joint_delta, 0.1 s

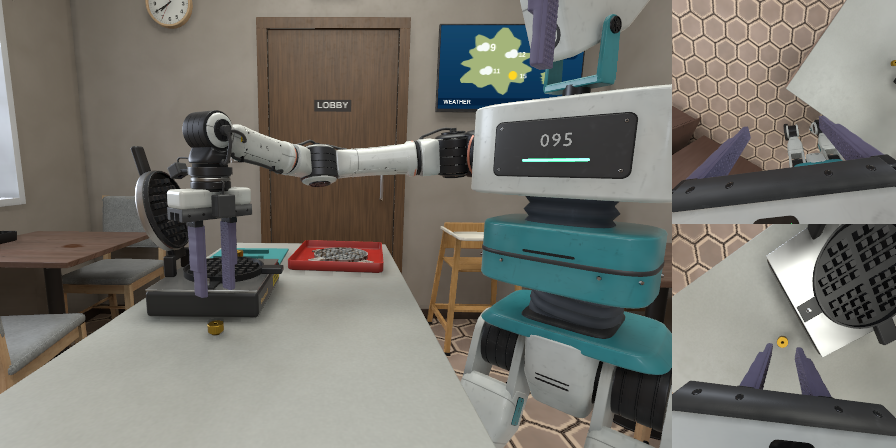R joints 81 45 -68 65 -102 101 -80, 569 -375 86, 0 0 -100, -99 -14 0, 42. L joints 131 22 -97 63 -59 114 -134, 475 157 387, 0 0 -100, 0 -100 0, 128. Torso joints 335. Base. Camera 829 217 290, -67 -73 -15, -74 67 1

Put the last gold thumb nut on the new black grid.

R486495487491500473333500 B500500500
